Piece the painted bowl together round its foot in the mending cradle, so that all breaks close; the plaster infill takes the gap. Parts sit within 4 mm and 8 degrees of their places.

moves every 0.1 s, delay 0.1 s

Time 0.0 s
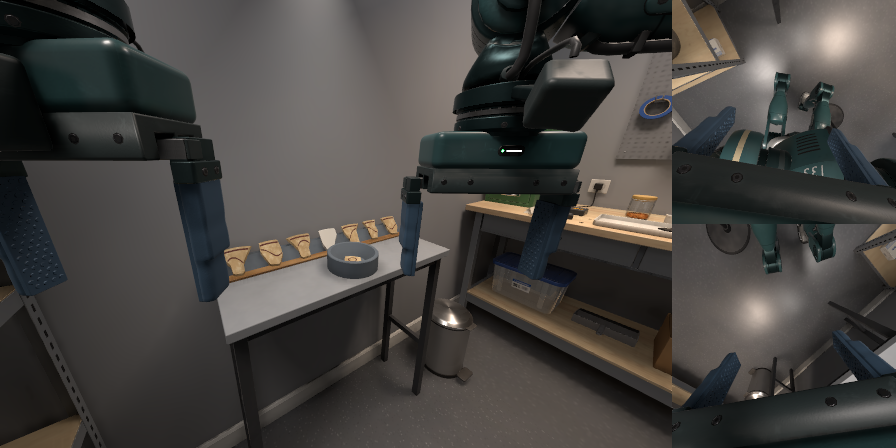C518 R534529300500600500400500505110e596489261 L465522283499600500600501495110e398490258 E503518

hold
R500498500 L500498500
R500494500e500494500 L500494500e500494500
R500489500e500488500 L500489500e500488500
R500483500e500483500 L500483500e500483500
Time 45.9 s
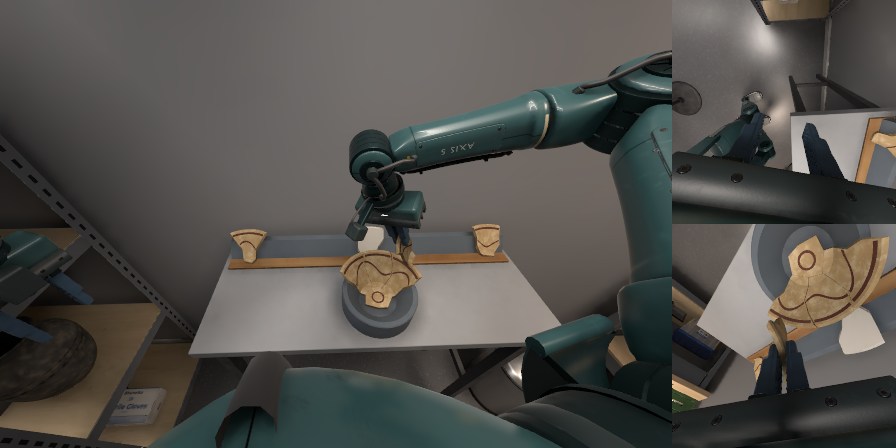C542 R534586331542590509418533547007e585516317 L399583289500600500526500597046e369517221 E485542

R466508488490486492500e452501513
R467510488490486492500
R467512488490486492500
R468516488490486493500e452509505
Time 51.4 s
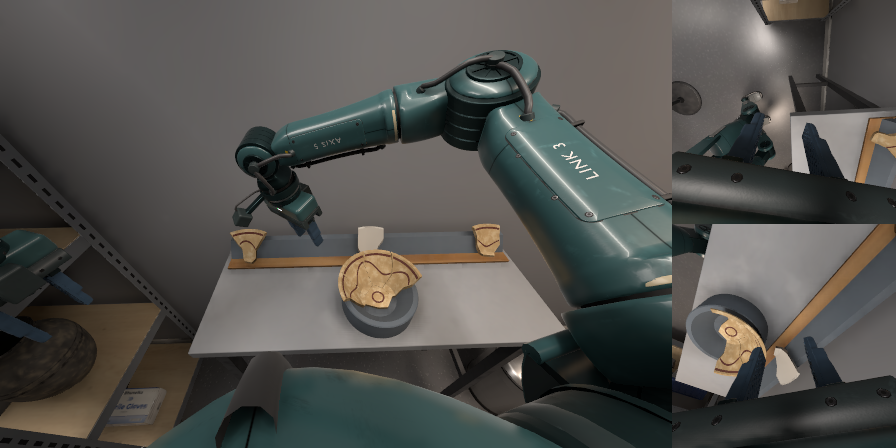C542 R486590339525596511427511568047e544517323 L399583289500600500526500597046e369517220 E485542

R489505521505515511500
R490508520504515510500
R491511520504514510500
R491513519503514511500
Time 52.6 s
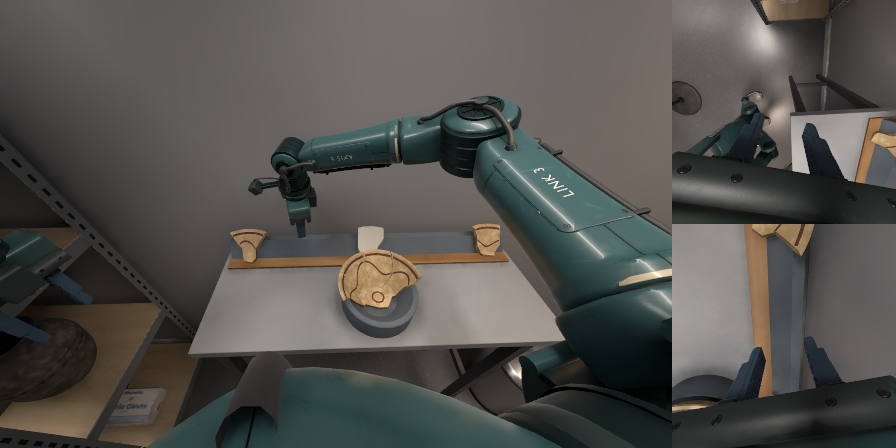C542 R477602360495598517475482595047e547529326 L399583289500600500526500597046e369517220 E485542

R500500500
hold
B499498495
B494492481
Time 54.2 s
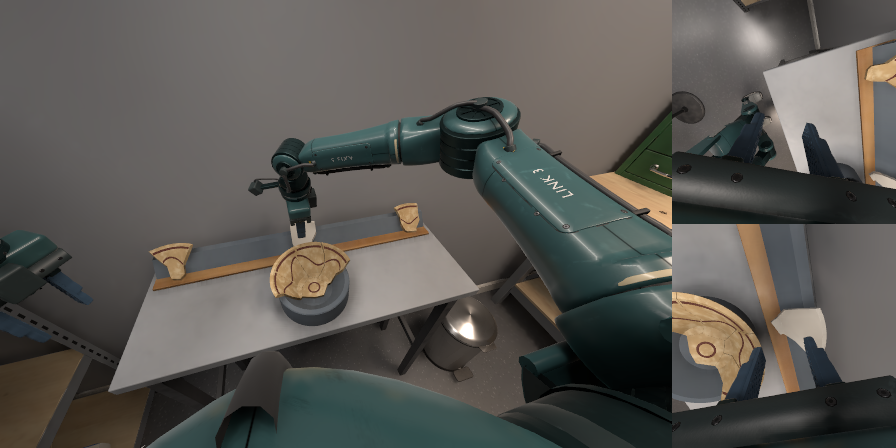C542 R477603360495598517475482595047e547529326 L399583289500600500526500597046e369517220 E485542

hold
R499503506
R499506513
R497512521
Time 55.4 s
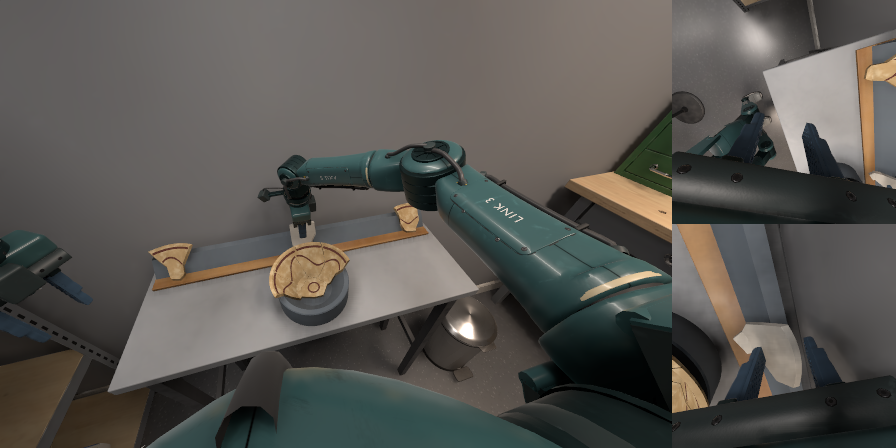C542 R475618375495598517475482595047e536543325 L399583289500600500526500597046e369517220 E485542

hold
hold
R500500500500500500460
R500500500500500500460
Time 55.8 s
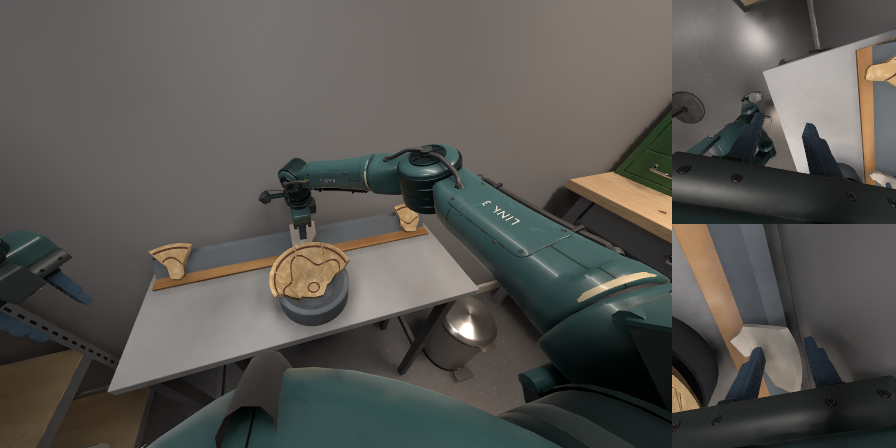C542 R475619376495598518475482595047e536544324 L399583289500600500526500597046e369517220 E485542

R500500500500500500460
R500500502501500500490
R500503503501500500466
hold
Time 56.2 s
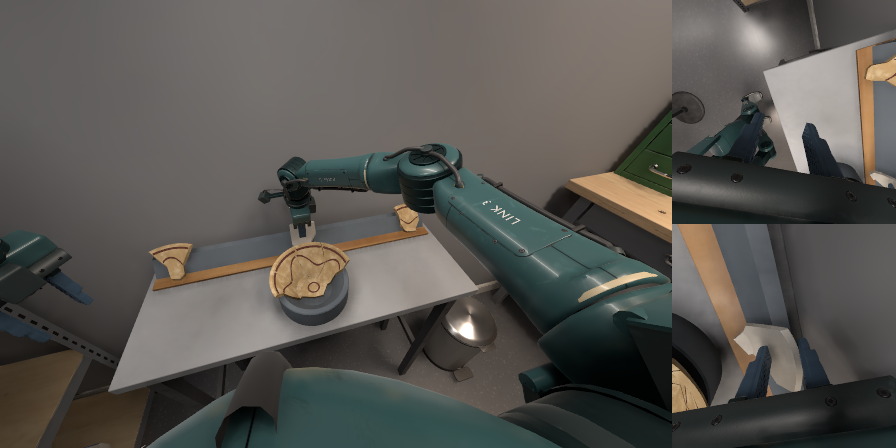C542 R475619375495599517474483595033e536543325 L399583289500600500526500597046e369517221 E485542

R500503503
hold
hold
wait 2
R501500500
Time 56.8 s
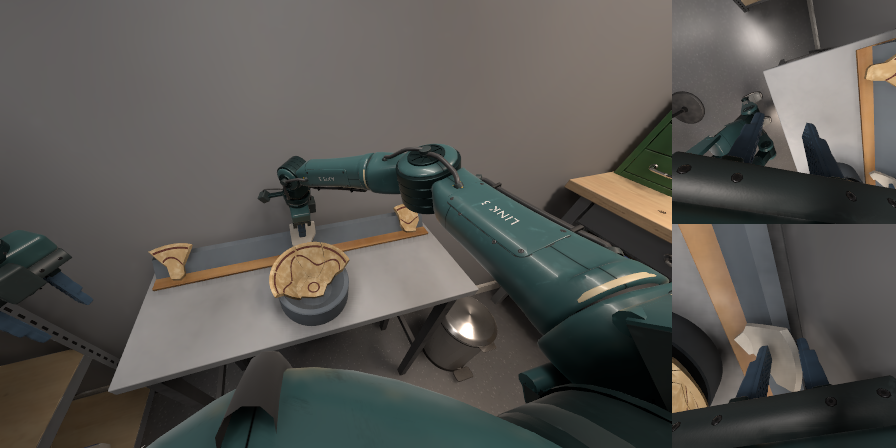C542 R474619375496599516474484595031e535543325 L399583289500600500526500597046e369517221 E485542

R502496497
R503494495
R503494493
R503494492
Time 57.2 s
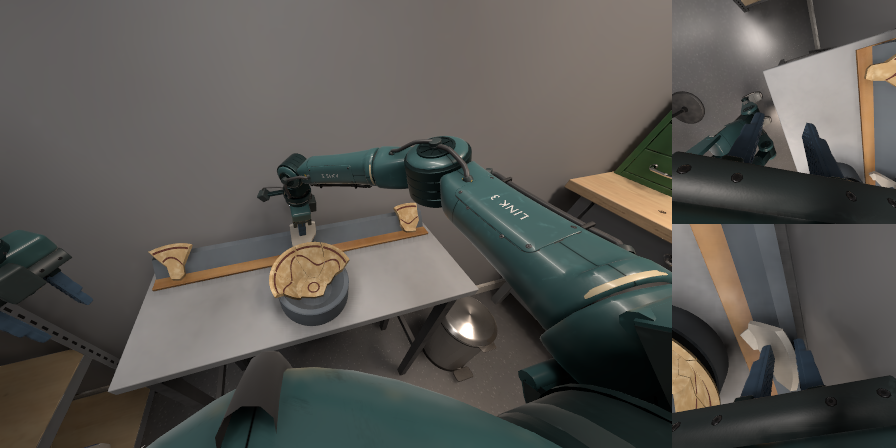C542 R475615373495599516474483595024e538541325 L399583289500600500526500597046e369517221 E485542

R502494491
R503494490
R503494490
R503489490
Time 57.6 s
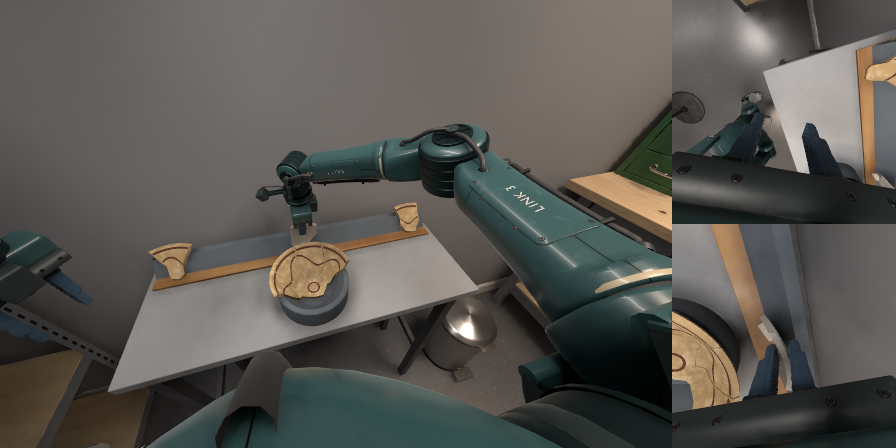C542 R477612368495599516474483595012e542537326 L399583289500600500526500597046e369517221 E485542

R503481492
R502472493
R502465493501499500500
R502466494502494498500
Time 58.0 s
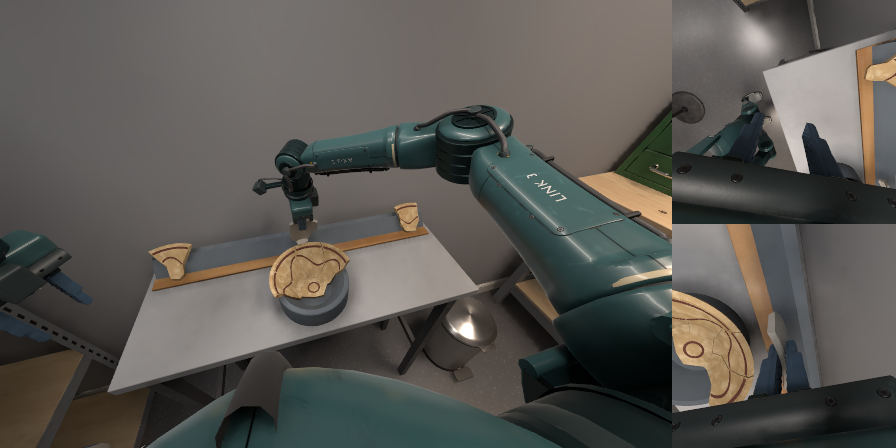C542 R478602364495598518474482595007e547531326 L399583289500600500526500597046e369517220 E485542

R502472495503489496500
R501477495503485495500
R501480495503483494500
R501482493503482493500e499484496
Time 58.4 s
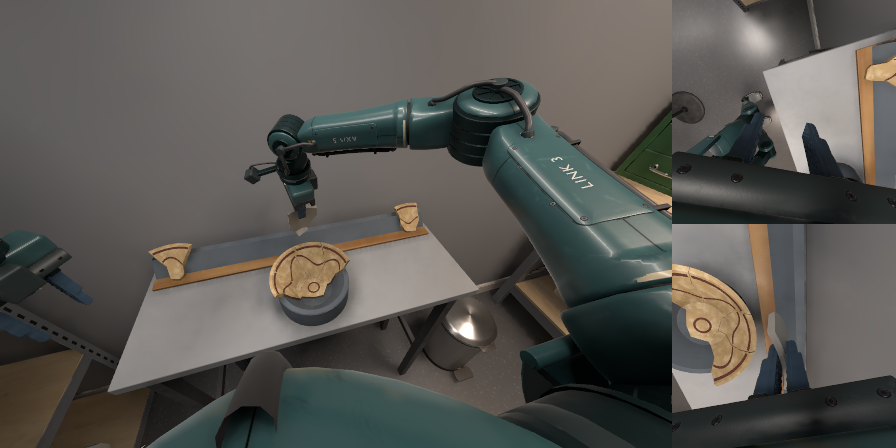C542 R478591361497598521456480588007e549524325 L399583289500600500526500597046e369517220 E485542

R501483491503482493500
R501485489503483493500
R501486487503483493500
R500488486503483493500
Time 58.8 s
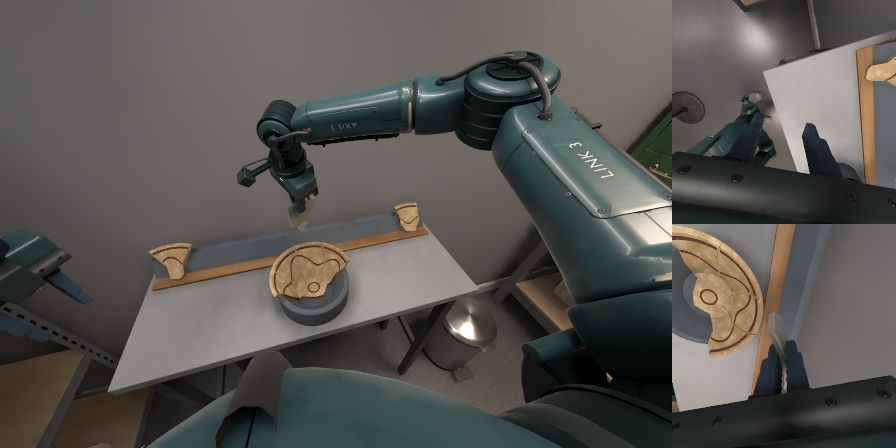C542 R479584357501597526433482572007e549517324 L399583289500600500526500597046e369517220 E485542

R500489485502483492500
R500491483502483492500
R500494482502483492500
R500495482502483492500
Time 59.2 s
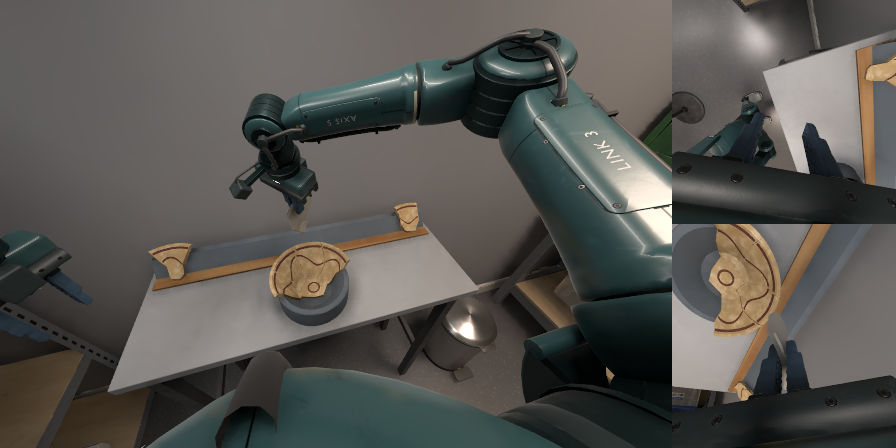C542 R479579350505595530415488551007e549513322 L399583289500600500526500597046e369517220 E485542

R500497482502483492500
R500499482502483492500
R500500481502484491500
R500501481501484491500
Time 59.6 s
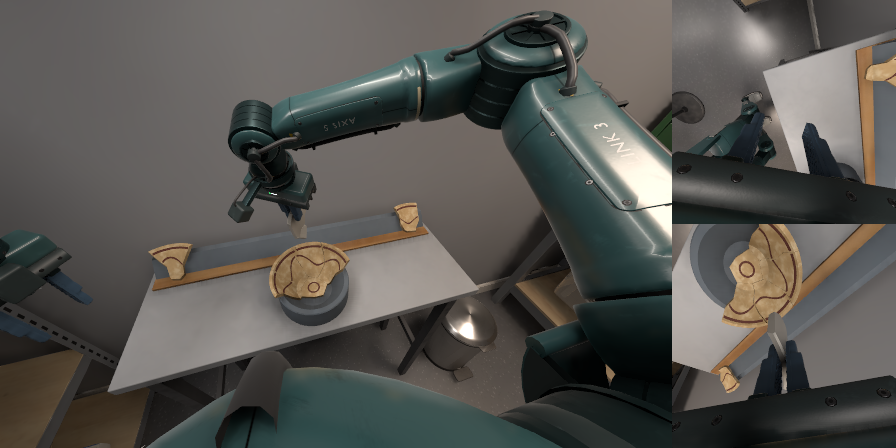C542 R479578342508593535404498527007e548510321 L399583289500600500526500597046e369517220 E485542

R500503482501484491500
R500504482501484491500
R500504482501484490500
R499505482501484490500
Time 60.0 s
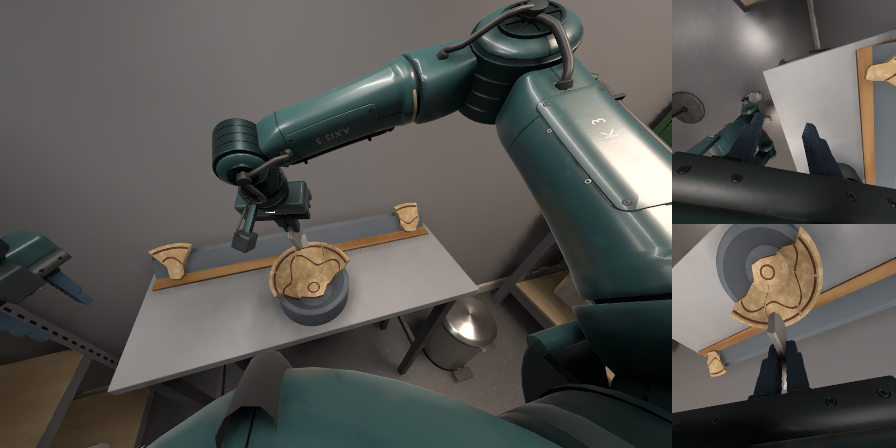C542 R479579334512591539401512503007e544508320 L399583289500600500526500597046e369517220 E485542

R499506482500484490500
R500507483500484490500
R500508483500484490500e487495495
R500509483500484490500e486497495
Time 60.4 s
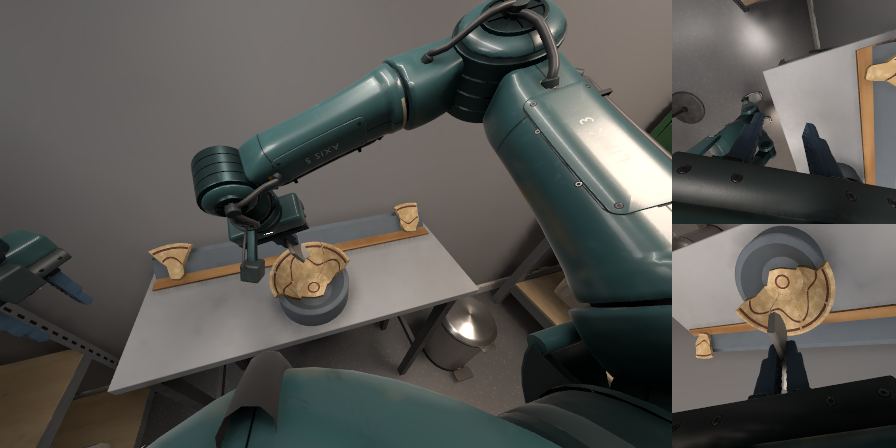C542 R479582327515589543406527479007e539507318 L399583289500600500526500597046e369517220 E485542

R499510484500484490500
R500511485500485489500
R500511485500485489500
R500512486500484489500
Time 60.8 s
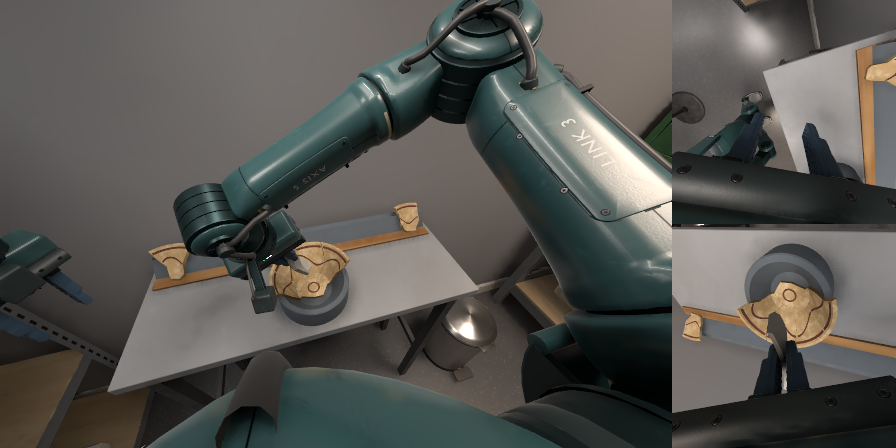C542 R479587320519586547419541458007e533507316 L399582289500600500526500597046e369517220 E485542

R500513487499485489500
R500514488499485488500
R499515488499485488500
R499516490499485488500
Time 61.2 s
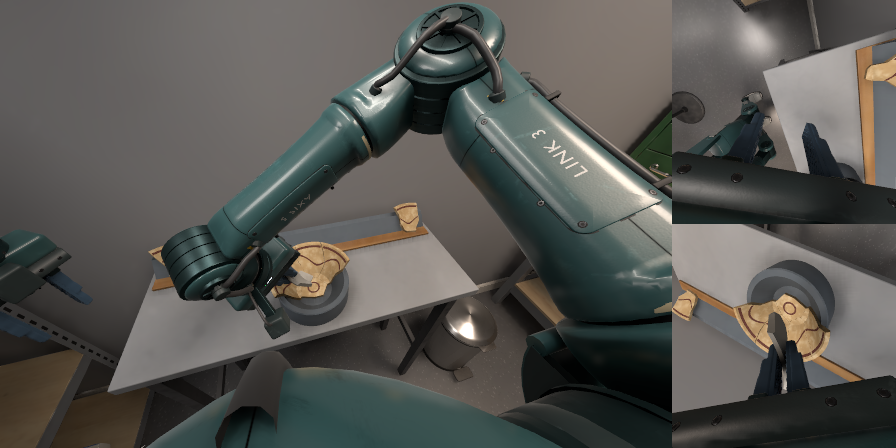C542 R479592314522583551440553440007e526509315 L399582289500600500526500597046e369517220 E485542

R500516492499486488500
R501516494499488490500
R500515496499490492500
R500513497499493494500
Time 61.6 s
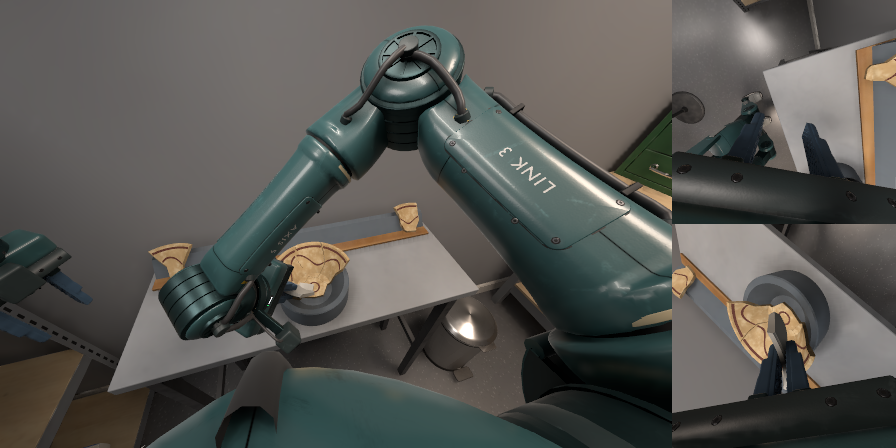C542 R479599311525580554462560429007e519513313 L399582289500600500526500597046e369517220 E485542

R500510498500496497500
R500506499
hold
hold
